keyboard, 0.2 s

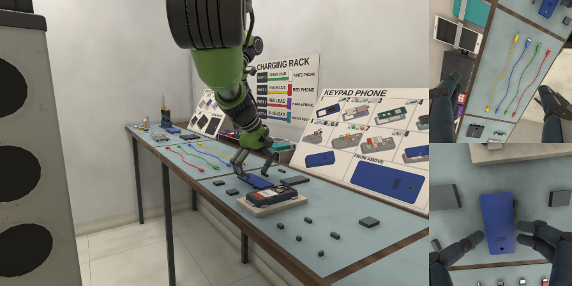R 111 260 733, 0 100 -1, -90 0 -44, 49, tips 0 -34 131, 12 32 131, -12 32 132. L 83 62 1046, -7 100 -7, -73 -10 -67, 126, tips 0 75 145, 12 -74 147, -12 -74 147. Base. Camera 280, 0 21 98, 100 2 0

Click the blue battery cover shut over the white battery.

R> f3
